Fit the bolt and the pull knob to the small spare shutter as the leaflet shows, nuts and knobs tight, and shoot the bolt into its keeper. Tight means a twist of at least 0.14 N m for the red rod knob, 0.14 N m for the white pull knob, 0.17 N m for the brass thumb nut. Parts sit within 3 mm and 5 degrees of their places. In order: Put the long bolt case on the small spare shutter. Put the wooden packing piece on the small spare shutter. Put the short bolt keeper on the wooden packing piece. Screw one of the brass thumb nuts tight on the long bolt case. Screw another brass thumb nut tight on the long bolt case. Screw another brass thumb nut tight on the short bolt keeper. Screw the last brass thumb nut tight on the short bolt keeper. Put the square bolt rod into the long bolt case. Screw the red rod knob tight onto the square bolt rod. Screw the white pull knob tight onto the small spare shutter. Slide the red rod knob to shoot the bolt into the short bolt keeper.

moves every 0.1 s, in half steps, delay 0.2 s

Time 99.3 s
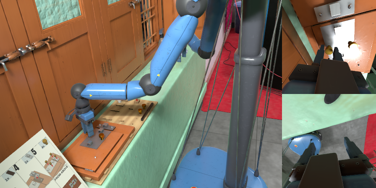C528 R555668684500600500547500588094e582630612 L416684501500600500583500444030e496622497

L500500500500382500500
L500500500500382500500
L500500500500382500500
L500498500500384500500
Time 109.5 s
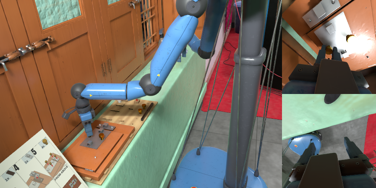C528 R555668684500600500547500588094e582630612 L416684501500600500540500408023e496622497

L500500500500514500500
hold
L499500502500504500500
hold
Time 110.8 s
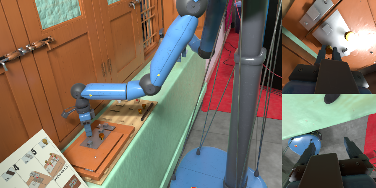C528 R555668684500600500547500588094e582630612 L416684501501600500528500404023e496622497

hold
hold
hold
hold
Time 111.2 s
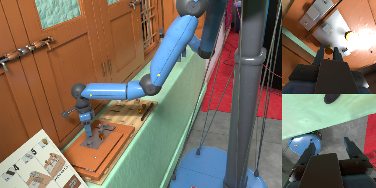C528 R555668684500600500547500588094e582630612 L416684501500600499527500404033e496622498

hold
hold
hold
L501500498
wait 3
L501484498
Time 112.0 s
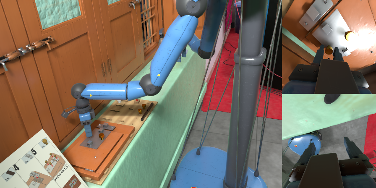C528 R555668684500600500547500588094e582630612 L416684501500600500527500404032e496622497

L502470501500498500505
L514466513500486500500
L531468529501470498500
L555478548501444498500
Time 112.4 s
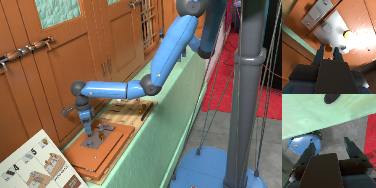C528 R555668684500600500547500588094e582630612 L417679502500600500532500405032e497623498

L575488563500422500500
L579498568500410500500
L574502565500406500500
L571504562501406498500
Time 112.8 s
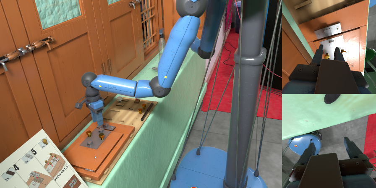C528 R555668684500600500547500588094e582630612 L432676514500600500576500435037e510628501

L568506558501406498500
L565508557500406500500
L564508559500406500500
L564508559503406499500
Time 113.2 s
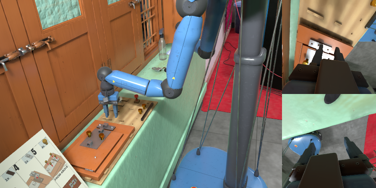C528 R555668684500600500547500588094e582630612 L447677528500600499600500501037e521631502

L565510557503406499500
L568512558501406498500
L569512561500408500500
L574516565500412500500
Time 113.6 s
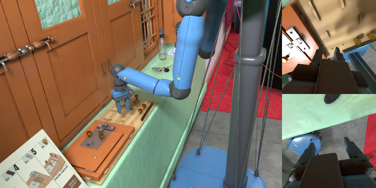C528 R555668684500600500547500588094e582630612 L461679541500600500575500566037e529633501

L576520571503418499500
L560524557503440499500
L539524537501464498500
L518516519501482498500
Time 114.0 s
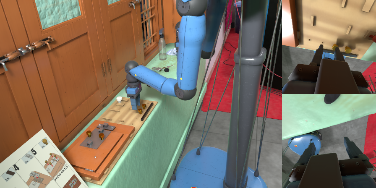C528 R555668684500600500547500588094e582630612 L476683554500600500527500596037e534633500

L506506507
hold
hold
L500512500
L497524501
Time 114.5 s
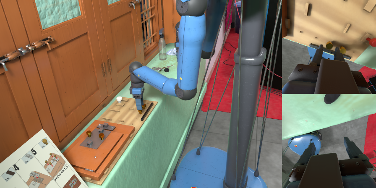C528 R555668684500600500547500588094e582630612 L479685557500600500519500598037e535633500

L497526501
L499520502
L500514500
L500508500
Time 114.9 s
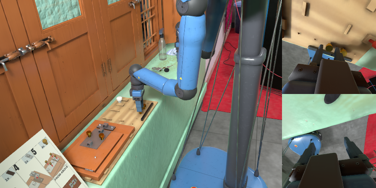C528 R555668684500600500547500588094e582630612 L478690557501600500519500598037e534633500

hold
hold
L500500500500498500462
hold
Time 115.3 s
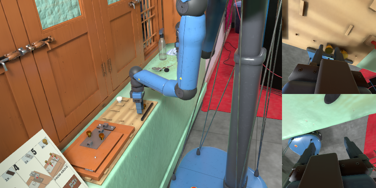C528 R555668684500600500547500588094e582630612 L478692557501600500519500598037e534633500

hold
hold
hold
hold
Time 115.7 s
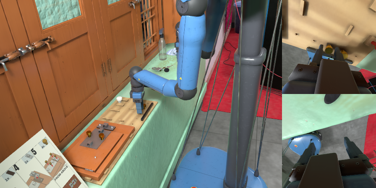C528 R555668684500600500547500588094e582630612 L478692557501600500518500598029e534633500

hold
hold
L500484500
L496470498500498500500
L485460489500486500500
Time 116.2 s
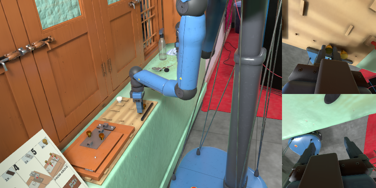C528 R555668684500600500547500588094e582630612 L478691557501600500518500598023e534633500

L468456477500468500500
L442462463500440500500
L420470454499418502500
L415480450499408502500
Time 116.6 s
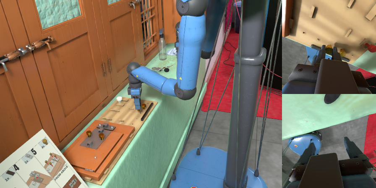C528 R555668684500600500547500588094e582630612 L473683554501600500500500600023e532633502

L419488451500406500500
L425492452498406499500
L428492451497406501500
L426494450499404502500
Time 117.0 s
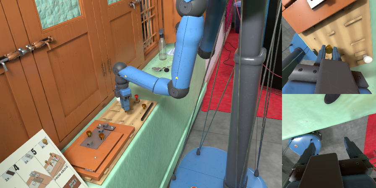C528 R555668684500600500547500588094e582630612 L455679543501600501436500576023e523631504

L422496448499406502500
L417498446500410500500
L417502446500416500500
L433506458499438502500
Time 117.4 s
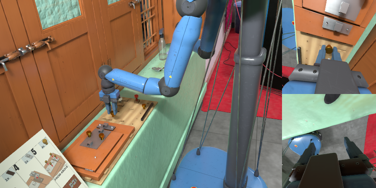C528 R555668684500600500547500588094e582630612 L438678532500600500401500515023e511628505

L457508473499464502500
L481506487499484502500
L495500496
hold
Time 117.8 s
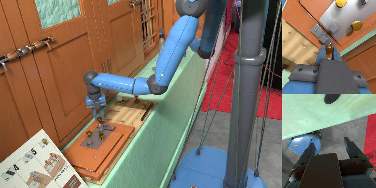C528 R555668684500600500547500588094e582630612 L425680523500600500403501474023e503625504

hold
hold
hold
L499500502
hold
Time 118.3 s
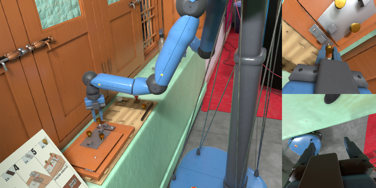C528 R555668684500600500547500588094e582630612 L425680523500600500403500474023e503625504

hold
hold
L502502501
L502506501
L502510501
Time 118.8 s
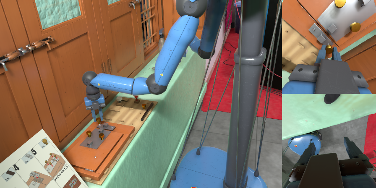C528 R555668684500600500547500588094e582630612 L425680523500600500403500474023e503625504

L502510501
L500512500
L500512500500508500500
L500506500500548500500
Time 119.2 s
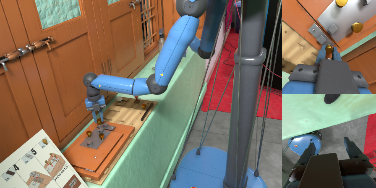C528 R555668684500600500547500588094e582630612 L426683524500600500403500474023e503625504

L500504500500594500500
L500506500500614500500
L500506500500618500500
L500506500500620500500
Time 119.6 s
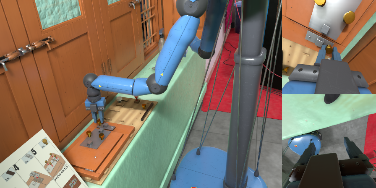C528 R555668684500600500547500588094e582630612 L426683524500600500405500531023e503625504

L500506500500618500500
L500506500500618500500
L500506500500620500500
L500506500500620500500
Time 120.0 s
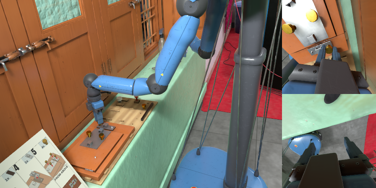C528 R555668684500600500547500588094e582630612 L426683524500600500465500594023e503625504

L500506500500618500500
L500506500500618500500
L500506500500620500500
L500506500500620500500
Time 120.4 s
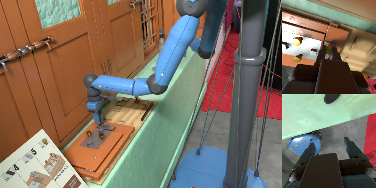C528 R555668684500600500547500588094e582630612 L426683523500600500551500586023e503625504

L500506500500618500500
L500506500500618500500
L500506500500620500500
L500506500500620500500
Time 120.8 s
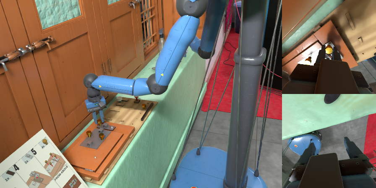C528 R555668684500600500547500588094e582630612 L426683523500600500599500514023e503625504

L499508502500620500500
L499508502500620500500
L500508500500610500500
L500508500500568500500
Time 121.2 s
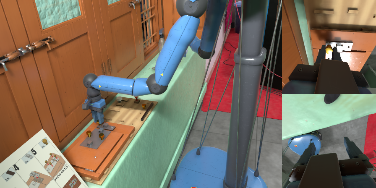C528 R555668684500600500547500588094e582630612 L426683523500600500572500431023e503625504

L500508500500526500500
hold
hold
L500508500500500500514
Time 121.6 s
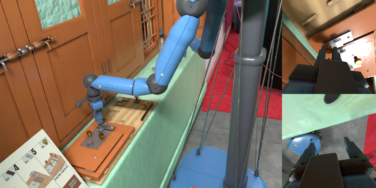C528 R555668684500600500547500588094e582630612 L425683523500600500548500412023e503625504

L500508500500500500507
hold
hold
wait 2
L502498501500492500500
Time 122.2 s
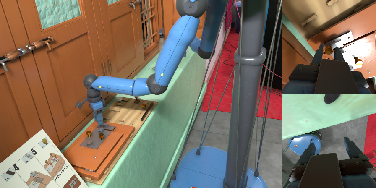C528 R555668684500600500547500588094e582630612 L425684523500600500548500412031e503625504

L502496501500450500500
L500496500500406500500
L500498500500386500500
L500498500500382500500
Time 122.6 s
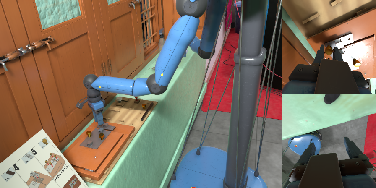C528 R555668684500600500547500588094e582630612 L426684523500600500569500428030e503625504

L500498500500382500500
L501498498500382500500
L501498498500384500500
L500498500500384500500
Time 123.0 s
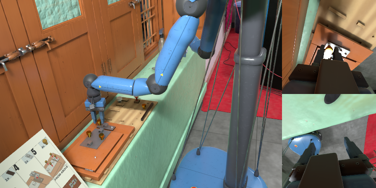C528 R555668684500600500547500588094e582630612 L426683523500600500600500508030e503625504

L500498500500382500500
L500498500500382500500
L502500501500382500500
L502500501500384500500
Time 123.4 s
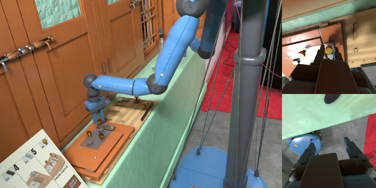C528 R555668684500600500547500588094e582630612 L426683523500600500556500583030e503625504

L500500500500384500500
L498498499500382500500
L498498499500382500500
L500500500500382500500
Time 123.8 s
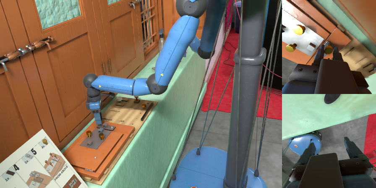C528 R555668684500600500547500588094e582630612 L426683524500600500471500596030e503625504

L502500501500382500500
L502500501500382500500
L500500500500384500500
L498500499500392500470
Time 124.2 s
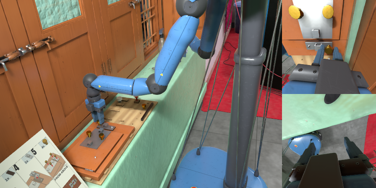C528 R555668684500600500547500588094e582630612 L426683524500600500407500536030e503625504

L500500500499432502500
L500500500499476502500
hold
L500500500500508500500
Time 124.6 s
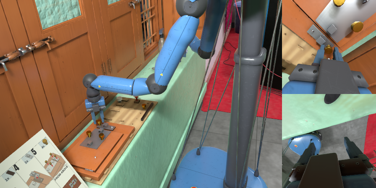C528 R555668684500600500547500588094e582630612 L426683524500600500403500474024e503625504

L500500500500550500500
L498500499500594500500
L498500499500614500500
L498500499500618500500
